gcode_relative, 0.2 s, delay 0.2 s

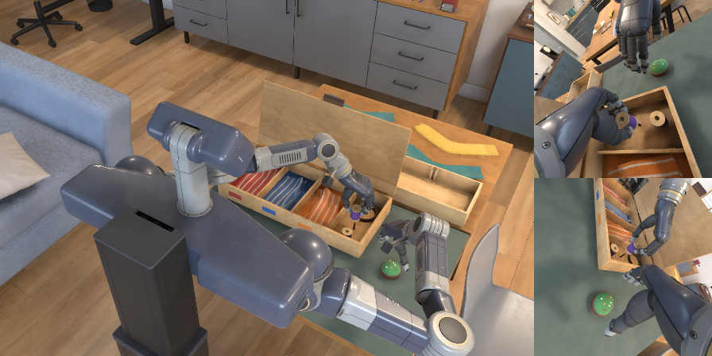R 495 -294 88, 10 -7 -99, 57 82 0, 96, tips 15 -10 124, 21 104 125, 4 104 125, -13 104 122, -28 102 103. L 588 -134 91, 0 0 -100, -30 95 0, 26, tips 15 -27 125, 21 -68 125, 4 -67 125, -13 -62 122, -27 -64 110. Base. Camera -506 -506 1207, 64 40 -66, 53 -85 0

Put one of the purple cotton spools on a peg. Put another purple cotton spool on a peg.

T1 G91 G1 X0.0 Y0.0 Z0.0 A0.0 B0.0 C0.0 S95.7
T2 G91 G1 X0.2 Y-0.4 Z-1.1 A0.0 B0.0 C0.0 S10.7
T2 M100 (thumb) 0.0 -2.0 -1.0
